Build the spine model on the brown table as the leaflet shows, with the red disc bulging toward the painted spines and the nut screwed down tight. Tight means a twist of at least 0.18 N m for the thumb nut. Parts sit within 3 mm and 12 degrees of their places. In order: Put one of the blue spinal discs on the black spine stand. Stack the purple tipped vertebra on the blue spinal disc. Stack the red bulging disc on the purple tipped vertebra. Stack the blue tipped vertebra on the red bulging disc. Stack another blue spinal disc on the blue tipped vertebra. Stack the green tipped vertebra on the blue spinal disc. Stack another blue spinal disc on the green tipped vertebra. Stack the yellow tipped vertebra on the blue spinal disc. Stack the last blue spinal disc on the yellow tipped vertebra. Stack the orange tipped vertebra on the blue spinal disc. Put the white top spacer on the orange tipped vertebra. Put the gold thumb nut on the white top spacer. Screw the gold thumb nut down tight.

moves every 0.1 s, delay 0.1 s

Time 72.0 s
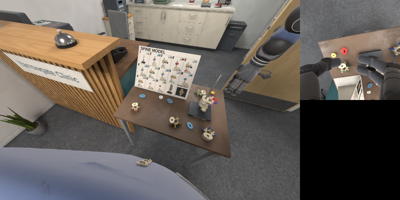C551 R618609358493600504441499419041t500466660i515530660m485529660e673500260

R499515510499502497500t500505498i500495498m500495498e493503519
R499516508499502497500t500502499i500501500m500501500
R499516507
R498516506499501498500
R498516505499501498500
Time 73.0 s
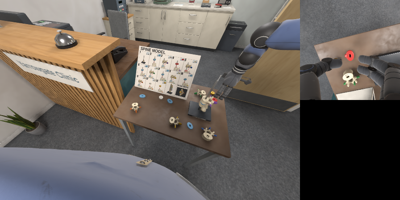C551 R618629365499600500438499422039t500468658i515531660m485530660e669508275

R497510502e498504506
R498507501
R499503500
R499501500
hold
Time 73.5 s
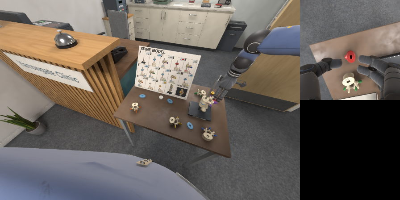C551 R618633365500600500438500422039t500468658i515531660m485530660e668509277

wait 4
R499498499
hold
hold
hold
R499503500
R498508499
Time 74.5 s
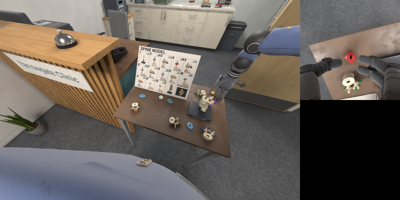C551 R618633365500600500438500422039t500468658i515531660m485530660e668509278

R498514499
R499517500
R499515500
R499510499
R499504498
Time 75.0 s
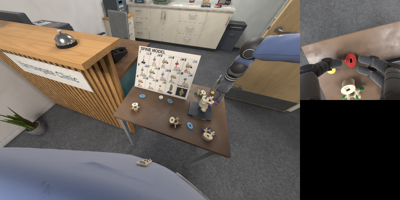C551 R617642365500600500438500422039t500468658i515531660m485530660e669514279

hold
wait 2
R499499500
hold
R498500500
hold
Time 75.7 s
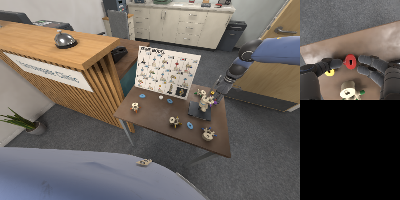C551 R617643365500600500438500422039t500468658i515531660m485530660e669515280

R499500499
hold
R499500499
R499500500
hold
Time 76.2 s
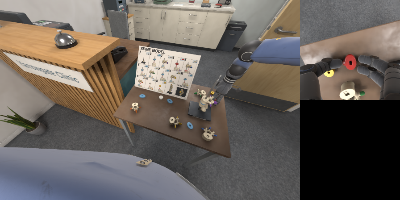C551 R617643365500600500438500422039t500468658i515531660m485530660e669515280

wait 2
Rt500505500i500495500m500495500
hold
Rm500495500
Rt500502500i500495500m500495500
Rt500497500i500495500m500501500
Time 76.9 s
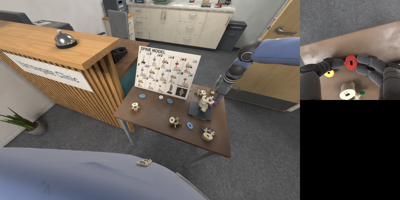C551 R617643365500600500438500422031t500473658i515526660m485526660e669515280

Ri500499500m500501500
R499500500t500501499m500499499
Rt500503499m500497499
R499500499i500499500
hold
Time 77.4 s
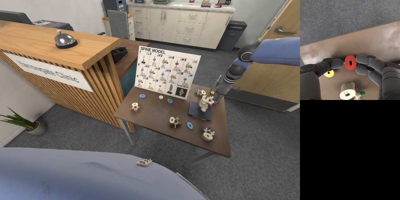C551 R617644365500600500438500422030t500472658i515524659m485525659e669515280

Rt500502500m500498500
Ri500498500
Rt500503500m500497500
Rt500503499
hold
Rt500503499i500498499
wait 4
R499498500
R499496499
R499495499
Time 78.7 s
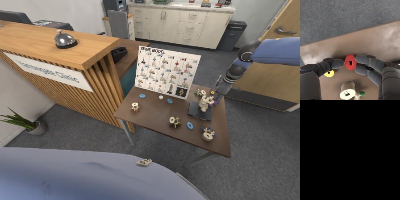C551 R617643365500600500438500422028t500472658i515523659m485524660e669515279

R499494499
R499491500
R498489500
R498489500
R499490500
